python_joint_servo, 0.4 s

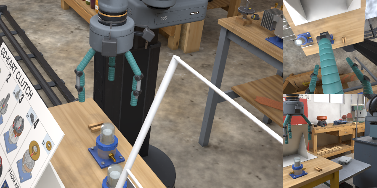R joints 30 19 36 85 -19 70 -6, 468 -390 200, 0 0 -100, -88 -47 0, 128. Torso joints 853. Camera 1233 -810 772, -70 47 -54, 51 85 8
arm.servo_j([0.519, 0.336, 0.621, 1.481, -0.336, 1.222, -0.110])
arm.gripper.move(0.128)
torso.move(0.853)

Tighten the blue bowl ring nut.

finish()
